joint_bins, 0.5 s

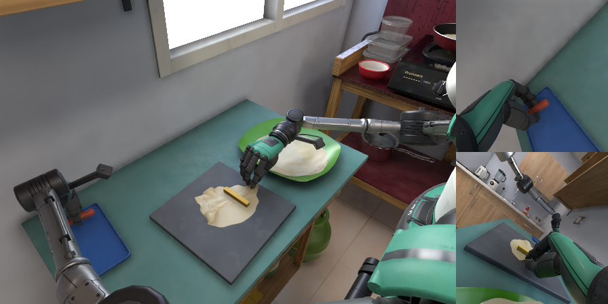R joints 44 44 -50 90 128 -57 -83, 471 -46 34, 0 61 -79, 0 79 61, 0, tips 15 40 124, 21 53 126, 4 52 125, -13 47 121, -28 49 109. L joints 84 43 -79 54 84 -49 -5, 703 333 49, 0 0 -100, -97 24 0, 13, tips 15 -32 125, 24 -60 125, 7 -60 126, -10 -41 60, -21 -41 54. Torso joints 229. Base. Camera 150 411 611, 51 -57 -65, -74 -67 0

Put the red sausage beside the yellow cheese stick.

128 128 128 128 128 128 128 0 128 128 128 128 128 128 128 128 128 128 128 128 128 128 128 119 149 135 176 140 132 109 0 128 128 128 128 128 128 128 128 128 128 128 128 128 128 128 128 128 128 128
